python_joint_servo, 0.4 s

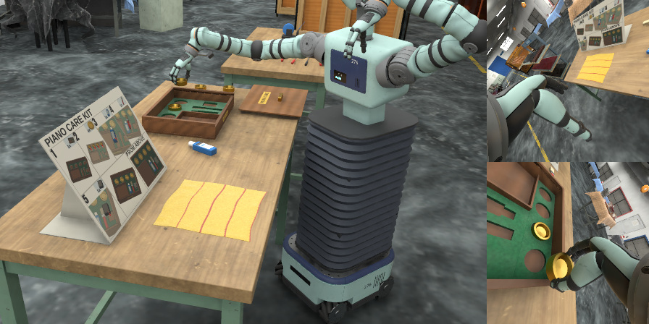R joints 24 72 7 82 94 -83 6, 520 -565 109, 2 -17 -98, 98 19 -1, 49, tips 14 9 105, 18 70 105, 3 70 105. L joints 153 95 -95 122 -118 118 -151, 379 267 403, 1 -1 -100, -97 -26 -1, 81, tips 13 10 103, 18 -89 104, 3 -90 105. Torso joints 223. Base. Camera 1431 1215 725, -52 -73 -45, -83 56 4
right.servo_j([0.418, 1.264, 0.115, 1.424, 1.638, -1.450, 0.110])
right.gripper.move(0.049)
right.move_thumb(0.014, 0.009, 0.105)
right.move_index(0.018, 0.070, 0.105)
right.move_middle(0.003, 0.070, 0.105)
left.servo_j([2.666, 1.665, -1.664, 2.134, -2.051, 2.065, -2.627])
left.gripper.move(0.081)
left.move_thumb(0.013, 0.010, 0.103)
left.move_index(0.018, -0.089, 0.104)
left.move_middle(0.003, -0.090, 0.105)
torso.move(0.223)
base.move(0.000, 0.000, 0.000)

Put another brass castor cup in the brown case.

right.servo_j([0.460, 1.199, 0.096, 1.421, 1.645, -1.463, 0.023])
right.gripper.move(0.034)
right.move_thumb(0.014, 0.023, 0.103)
right.move_index(0.017, 0.060, 0.104)
right.move_middle(0.004, 0.066, 0.105)
left.servo_j([2.663, 1.666, -1.664, 2.138, -2.050, 2.060, -2.623])
torso.move(0.224)
